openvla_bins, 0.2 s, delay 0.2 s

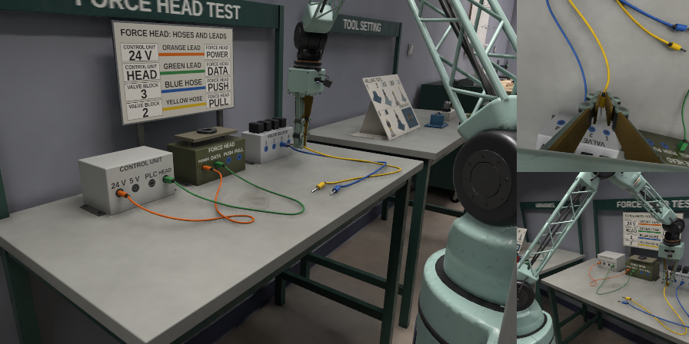R 143 -106 1350, -6 95 31, -53 23 -82, 13. Camera 1234, 0 -96 -29

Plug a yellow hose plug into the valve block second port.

121 128 135 129 130 128 0
